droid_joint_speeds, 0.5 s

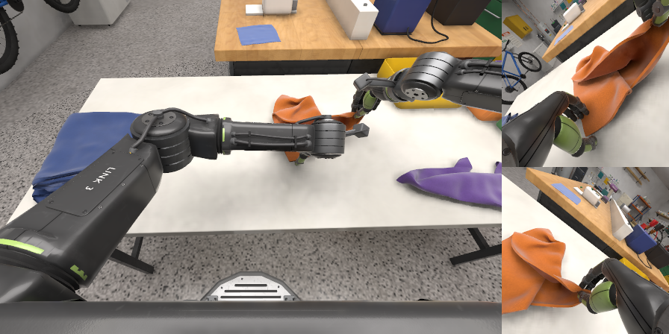R joints 112 59 -123 103 62 -46 59, 563 -305 102, 9 0 -100, 100 -1 9, 2, tips 17 41 123, 21 58 125, 4 57 125, -13 52 121, -28 54 109. L joints 76 -9 -93 79 38 -97 105, 481 -128 18, 5 1 -100, -96 -28 -5, 42, tips 15 -18 124, 21 -75 126, 4 -75 125, -13 -77 121, -28 -78 110. Torso joints 350. Base. Head 0 55. Camera 94 -3 507, 57 0 -82, 0 -100 0

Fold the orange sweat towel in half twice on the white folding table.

[0.00, 0.00, 0.00, 0.00, 0.00, 0.00, 0.00, 1.00, 0.000, 0.000, 0.000, 0.000, 0.000, 0.000, 0.000, 0.000, 0.000, 0.000, 0.000, 0.000, 0.000, 0.000, 0.000, 0.00, 0.01, 0.00, -0.02, 0.00, 0.02, -0.02, 0.67, 0.000, -0.011, 0.000, 0.000, 0.013, 0.000, 0.000, 0.011, 0.000, 0.000, 0.014, 0.000, 0.000, 0.012, -0.002, 0.000, 0.000, 0.000, 0.000, 0.00, 0.00]
